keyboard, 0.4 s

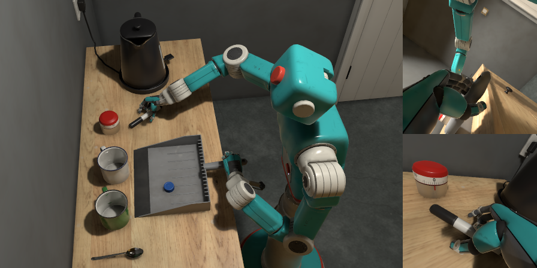R -188 1103 978, -40 82 -41, -72 0 70, 31, tips 10 3 82, 10 59 83, 4 29 49, -6 26 43, -14 25 40. L 94 1065 759, -8 78 63, 9 63 -77, 20, tips 9 -10 82, 14 -40 82, 2 -40 83, -8 -45 80, -18 -40 72. Camera 1916, 0 78 63, 100 0 0

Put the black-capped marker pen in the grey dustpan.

R> x11 thumb 0 9 0 index 0 -7 0 L> x15 little -1 -1 0
